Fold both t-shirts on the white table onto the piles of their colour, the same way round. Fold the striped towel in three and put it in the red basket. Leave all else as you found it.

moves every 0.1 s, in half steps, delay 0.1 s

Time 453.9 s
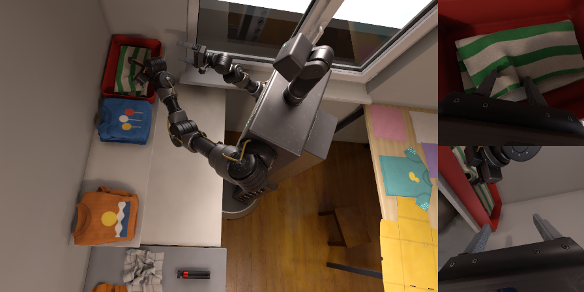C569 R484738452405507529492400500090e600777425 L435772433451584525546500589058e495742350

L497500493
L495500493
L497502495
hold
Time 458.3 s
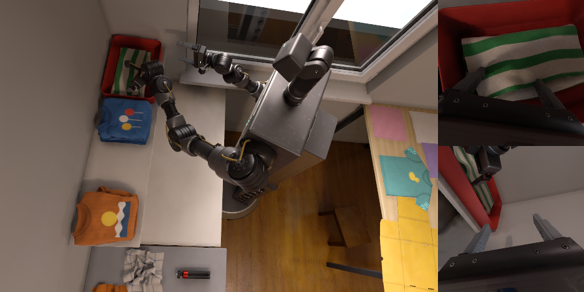C569 R484738452405508529492400500090e600777425 L433770427451584525546500589106e494744346

L504470501502500502500
L508466502
L510468500502502502500
L508470500502502502500
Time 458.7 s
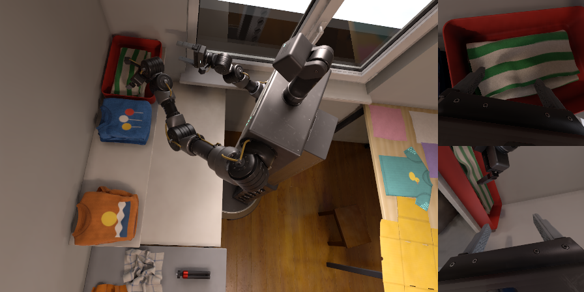C569 R484738452405508529492400500090e600777425 L434764427450583526546500589106e493743347

L506476499502502502500
L504486501
hold
L500500500
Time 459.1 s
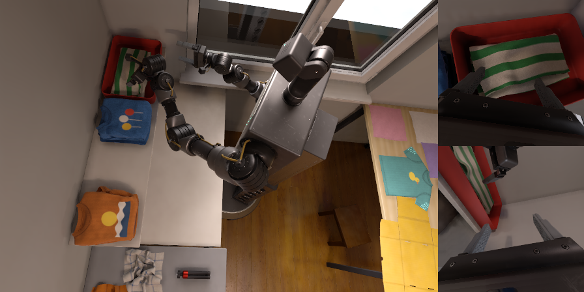C569 R484738452405508529492400500090e600777425 L435759427450582528547500588106e493743346

hold
L500498498502500502504
L502492498506506510500
L503484497511514515500
L506478493514516518500
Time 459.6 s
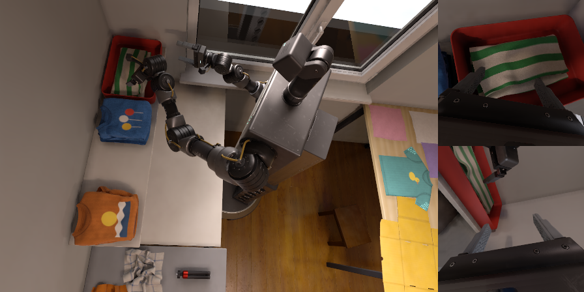C569 R484738452405508529492400500090e600777425 L435758427448580530549499587110e493744345

L508474494516516518500
L508472494516518520500
L508472494516518520500
L510472494516516520500
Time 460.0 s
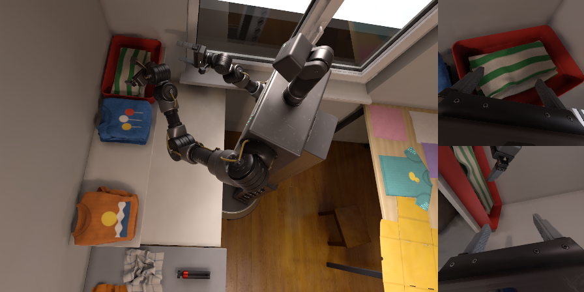C569 R484738452405508529492400500090e600777425 L437753426442568545560497580110e494750337

L510472492516516518500
L512476490514516518500
L513480489514516520500
L515484487516518520500
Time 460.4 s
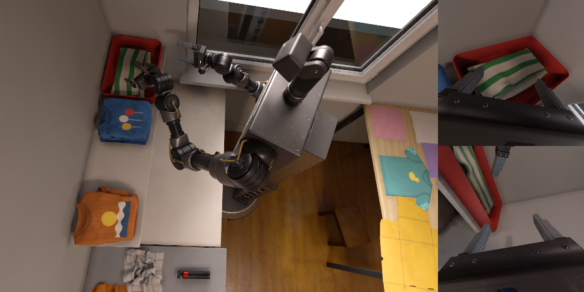C569 R484738452405508529492400500090e600777425 L439747424440554559569498572110e497757329

L518488484516516518500
L526492477515512516500
L538494470514508511500
L552496460514506509500
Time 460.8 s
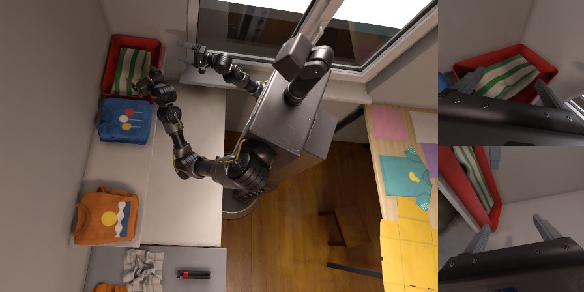C569 R484738452405508529492400500090e600777425 L443744421441539571577500564110e502763320

L564496451514504511500e539532429
L572496444514504511500
L579496440514504511500
L581496440514504509500
